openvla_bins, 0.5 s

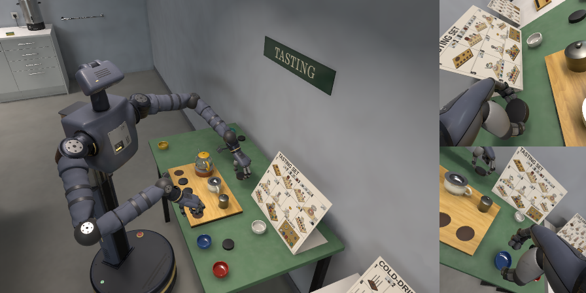R -126 295 1364, 0 82 57, 96 -17 24, 44, tips 15 17 124, 24 76 125, 6 76 125, -10 40 66, -21 39 59. L 120 157 1708, 0 83 56, -72 -39 57, 48, tips 15 -14 125, 24 -76 126, 6 -77 126, -10 -43 55, -22 -41 51. Base. Camera 1186, 0 -83 -56

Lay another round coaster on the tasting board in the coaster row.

128 128 128 128 128 128 117 128 128 128 128 128 128 128 128 128 128 128 128 128 128 128 53 135 81 128 128 128 89 128 128 128 128 128 128 128 128 128 128 128 128 128 128 128 128 128 128
